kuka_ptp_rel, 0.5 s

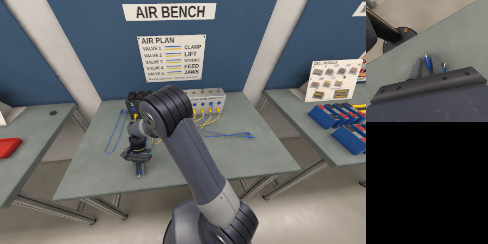R joints -40 47 85 24 70 -142, 317 326 15, -49 10 -87, 20 98 0, 26. Torso joints 480. Base. Camera 21 146 657, 69 -8 -72, -11 -99 0

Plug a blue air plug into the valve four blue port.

PTP_REL {A1 0.65, A2 0.61, A3 -1.16, A4 -0.35, A5 0.70, A6 -0.23}
